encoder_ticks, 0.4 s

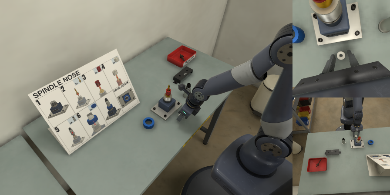R joints -14 22 118 0 23 1, 415 89 18, 28 7 -96, 24 -97 0, 40. Torso joints 455. Base. Camera 66 616 800, 52 -44 -73, -65 -76 0
1888,2297,3393,2043,2309,2055,40,455,0,0,2048

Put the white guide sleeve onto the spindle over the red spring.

1888,2297,3392,2042,2310,2057,11,455,0,0,2048
